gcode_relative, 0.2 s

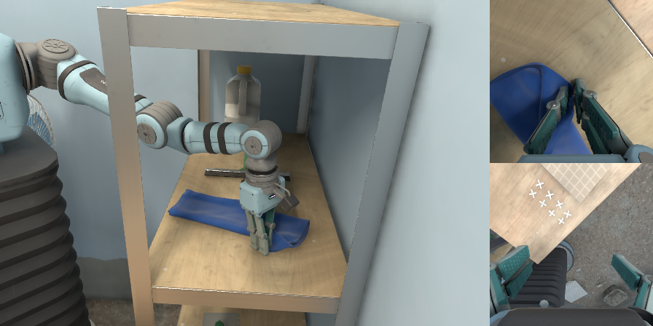R 551 -212 246, 0 0 -100, 0 -100 0, 120. L 538 411 171, 7 5 -100, -1 -100 -5, 11. Camera 944 -50 647, -65 63 -43, 68 73 4

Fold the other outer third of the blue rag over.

T1 G91 G1 X-0.1 Y-0.1 Z0.0
T2 G91 G1 X0.0 Y3.5 Z-1.5 A0.1 B-0.1 C0.0 S7.8
